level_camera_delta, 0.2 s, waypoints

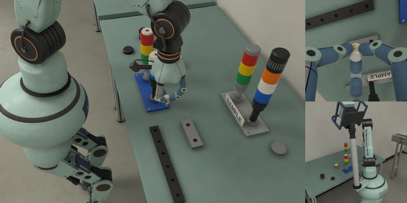R 47 592 575, 1 100 -1, 51 0 86, 11, tips 0 -13 144, 11 6 144, -12 7 143. Base. Camera 804, 1 73 69, 100 -1 0

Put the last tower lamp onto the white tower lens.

R493473548501500501511t500525483i469482472m530482474 B500500500
